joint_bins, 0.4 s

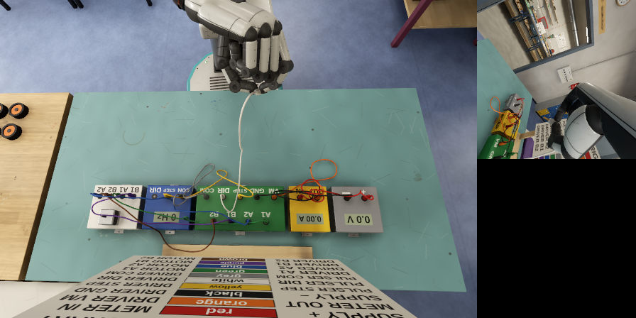R joints 12 6 97 -93 -62 70, 718 57 363, 64 10 -76, 26 90 34, 0, tips 25 54 154, 26 78 157, 9 64 89, -14 61 80, -31 60 72. Torso joints 495. Base. Camera 984 15 774, -32 -2 -95, 8 100 -5

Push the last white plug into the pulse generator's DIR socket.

156 130 125 149 99 75 0 128 128 128 128 128 128 128 128 128 128 128 128 128 128 128 128 128 128 128
